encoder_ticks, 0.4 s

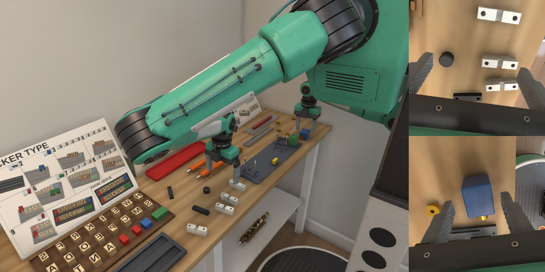R joints -21 10 13 115 13 -97 80, 317 -376 52, -1 -1 -100, -100 -5 1, 60. L joints 51 47 -98 117 48 -72 -11, 373 189 92, 0 -1 -100, -100 0 0, 110. Torso joints 851. Base. Camera -131 801 694, 60 -63 -49, -74 -67 -5
1814,2161,2195,3361,2200,945,2955,60,2629,2583,929,3382,2589,1234,1924,110,851,0,0,2048

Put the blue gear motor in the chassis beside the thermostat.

1813,2159,2193,3341,2196,967,2951,60,2629,2583,929,3382,2589,1234,1924,110,851,0,0,2048
